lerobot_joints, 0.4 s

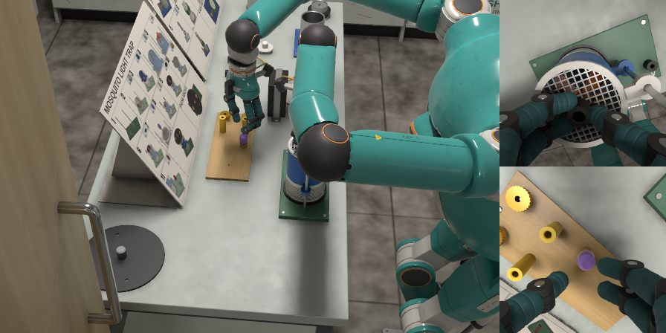R joints 112 51 -81 87 97 -85 -75, 555 -113 85, 0 0 -100, -70 71 0, 24, tips 0 -21 146, 12 21 147, -12 20 147. L joints 122 46 -74 111 -75 92 -22, 401 22 163, 0 3 -100, -41 -91 -3, 10, tips 0 13 145, 12 -13 146, -12 -15 146. Torso joints 406. Base. Camera 444 1130 1140, 5 -72 -69, -100 -8 1
{"right_j1.pos": 111.7, "right_j2.pos": 51.5, "right_j3.pos": -81.1, "right_j4.pos": 86.9, "right_j5.pos": 96.6, "right_j6.pos": -84.6, "right_j7.pos": -74.9, "right_grip.pos": 19, "right_thumb_x.pos": 0.0, "right_thumb_y.pos": -21.0, "right_thumb_z.pos": 145.6, "right_index_x.pos": 11.5, "right_index_y.pos": 20.6, "right_index_z.pos": 146.6, "right_middle_x.pos": -11.5, "right_middle_y.pos": 20.1, "right_middle_z.pos": 146.8, "left_j1.pos": 121.5, "left_j2.pos": 46.5, "left_j3.pos": -74.3, "left_j4.pos": 111.4, "left_j5.pos": -75.4, "left_j6.pos": 91.5, "left_j7.pos": -22.3, "left_grip.pos": 8, "left_thumb_x.pos": 0.0, "left_thumb_y.pos": 13.0, "left_thumb_z.pos": 144.6, "left_index_x.pos": 11.5, "left_index_y.pos": -12.8, "left_index_z.pos": 145.7, "left_middle_x.pos": -11.5, "left_middle_y.pos": -14.5, "left_middle_z.pos": 146.1, "t1.pos": 406.0, "forward.pos": 0.0, "left.pos": 0.0, "turn_left.pos": 0.0}

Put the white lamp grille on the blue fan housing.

{"right_j1.pos": 111.4, "right_j2.pos": 51.4, "right_j3.pos": -81.2, "right_j4.pos": 86.9, "right_j5.pos": 96.3, "right_j6.pos": -84.3, "right_j7.pos": -74.9, "right_grip.pos": 20, "right_thumb_x.pos": 0.0, "right_thumb_y.pos": -21.9, "right_thumb_z.pos": 145.2, "right_index_x.pos": 11.5, "right_index_y.pos": 21.4, "right_index_z.pos": 146.5, "right_middle_x.pos": -11.5, "right_middle_y.pos": 21.1, "right_middle_z.pos": 146.8, "left_j1.pos": 121.1, "left_j2.pos": 46.4, "left_j3.pos": -74.5, "left_j4.pos": 111.6, "left_j5.pos": -75.9, "left_j6.pos": 91.2, "left_j7.pos": -22.1, "left_grip.pos": 0, "left_thumb_x.pos": 0.0, "left_thumb_y.pos": 6.5, "left_thumb_z.pos": 141.9, "left_index_x.pos": 11.5, "left_index_y.pos": -7.7, "left_index_z.pos": 143.9, "left_middle_x.pos": -11.5, "left_middle_y.pos": -7.2, "left_middle_z.pos": 143.2, "t1.pos": 406.0, "forward.pos": 0.0, "left.pos": 0.0, "turn_left.pos": 0.0}
